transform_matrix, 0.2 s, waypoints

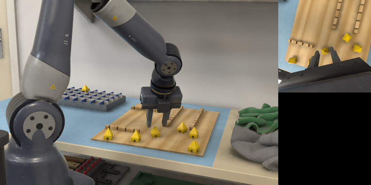R 382 -193 852, 37 20 -91, 48 -88 0, 36. Base. Camera -534 -448 1171, 92 31 -23, 33 -94 2
matrix: 0.792 0.484 0.372 0.382 0.439 -0.875 0.204 -0.193 0.424 0.001 -0.906 0.852; gripper: 0.036
base: 0.000 0.000 0.000

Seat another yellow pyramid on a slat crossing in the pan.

matrix: 0.784 0.500 0.368 0.382 0.453 -0.866 0.211 -0.191 0.424 0.001 -0.906 0.842
